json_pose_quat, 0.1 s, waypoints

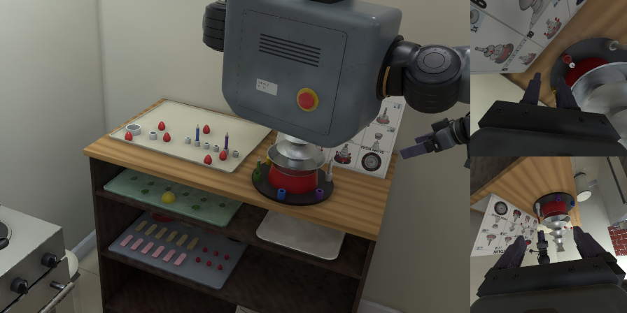R 376 -182 269, 7 76 -64, -100 9 0, 94. L 514 250 140, 1 0 -100, -71 -70 0, 32. Base. Camera -896 -429 861, 73 48 -49, 58 -81 7
{"right": {"position": [0.376, -0.182, 0.269], "rotation": [0.313, -0.613, 0.668, 0.284], "gripper": 0.094}, "left": {"position": [0.514, 0.250, 0.140], "rotation": [0.000, 0.923, -0.386, 0.005], "gripper": 0.032}, "base": [0.000, 0.000, 0.000]}

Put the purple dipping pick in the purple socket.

{"right": {"rotation": [0.312, -0.609, 0.671, 0.285]}, "left": {"position": [0.498, 0.314, 0.138], "rotation": [-0.002, 0.914, -0.406, 0.002]}}
